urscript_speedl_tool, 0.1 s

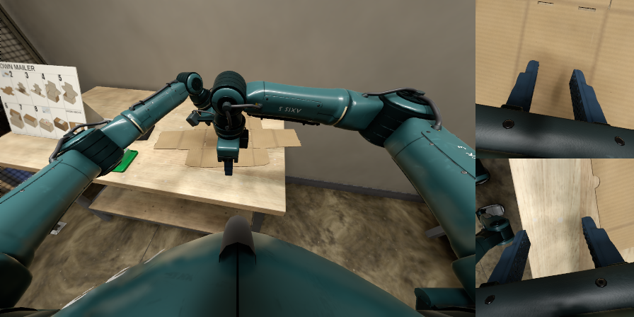R -24 338 303, -4 99 11, 3 -11 99, 60. L -54 373 540, 43 86 26, 2 28 -96, 37. Base. Head 0 47. Camera 470, 0 73 68, 100 0 0

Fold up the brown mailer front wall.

speedl(in_tool([0.013, -0.047, 0.035, -0.19, 0.11, -0.02]), a=5) # right
rq_move(116) # right
speedl(in_tool([-0.021, 0.025, 0.114, 0.02, -0.01, 0.02]), a=5) # left
rq_move(255) # left
set_base([0.000, 0.000, 0.00])
set_head([0.00, 0.00])
